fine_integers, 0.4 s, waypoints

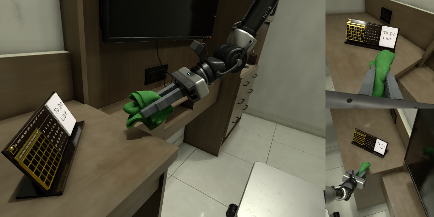R 570 259 866, 53 65 -55, 77 -64 0, 21. Camera 283 644 1095, 47 -78 -42, -83 -55 10
57000,25940,86626,-22222,-10432,-11998,2137

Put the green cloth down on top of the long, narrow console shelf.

58703,25781,87941,-22759,-9964,-12077,1271
